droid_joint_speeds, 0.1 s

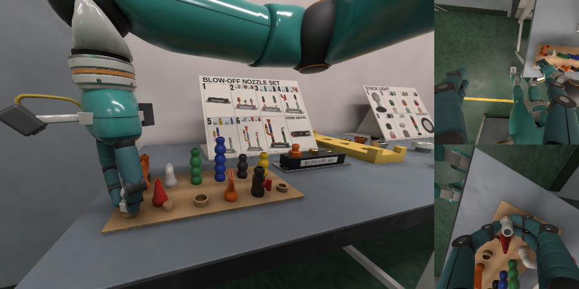R joints 106 30 -73 104 86 -92 68, 399 48 34, 0 0 -100, 88 48 0, 14, tips 0 -16 145, 12 14 146, -12 15 146. L joints 142 77 -83 92 -60 110 -40, 464 245 338, 0 0 -100, 0 -100 0, 126, tips 0 75 145, 12 -74 147, -12 -74 147. Torso joints 405. Base. Head -16 15. Camera 189 -25 162, 93 -26 -26, -27 -96 0

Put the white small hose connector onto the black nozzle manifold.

[0.20, 0.06, 0.20, 0.00, 0.26, -0.19, 0.01, 1.00, 0.000, 0.000, 0.000, 0.000, 0.000, 0.000, 0.000, 0.000, 0.000, 0.00, 0.00, 0.00, 0.00, 0.00, 0.00, 0.00, 0.00, 0.000, 0.000, 0.000, 0.000, 0.000, 0.000, 0.000, 0.000, 0.000, 0.000, 0.000, 0.000, 0.00, 0.00, 0.00]
